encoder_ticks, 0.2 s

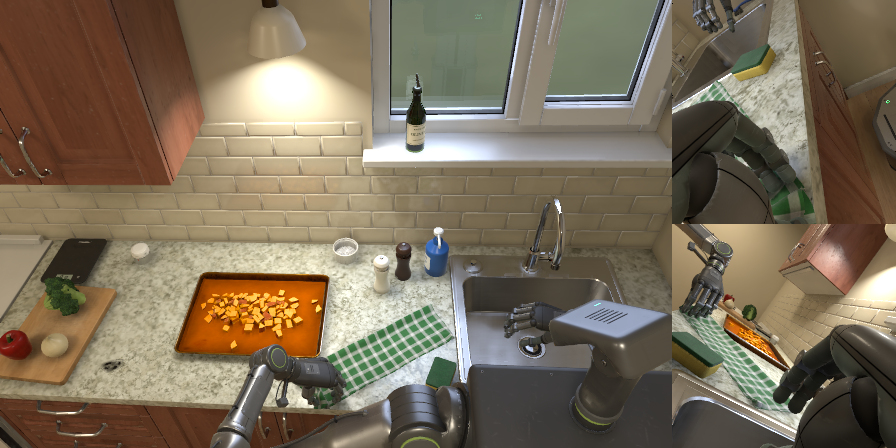R joints 14 4 100 74 -82 -63, 545 -39 988, 11 60 -79, 15 78 61, 40, tips 18 26 148, 25 84 149, 5 84 149, -15 85 145, -33 88 130. L joints -16 63 106 98 -67 -72, 359 495 930, 1 -5 -100, -31 95 -5, 34, tips 18 -29 148, 25 -81 149, 5 -81 149, -15 -81 144, -33 -87 130. Torso joints 875. Camera -384 311 2292, 73 11 -68, 9 -99 -7
2211,2091,3190,2895,1111,1336,40,18,26,148,25,84,149,5,84,149,-15,85,145,-33,88,130,1870,2761,3259,3169,1288,1223,34,18,-29,148,25,-81,149,5,-81,149,-15,-81,144,-33,-87,130,875

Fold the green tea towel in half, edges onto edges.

2211,2091,3190,2895,1111,1336,40,18,27,148,25,84,149,5,84,150,-15,85,145,-32,88,130,1870,2760,3259,3169,1288,1223,27,18,-33,148,25,-77,149,5,-77,149,-15,-77,144,-33,-82,130,875
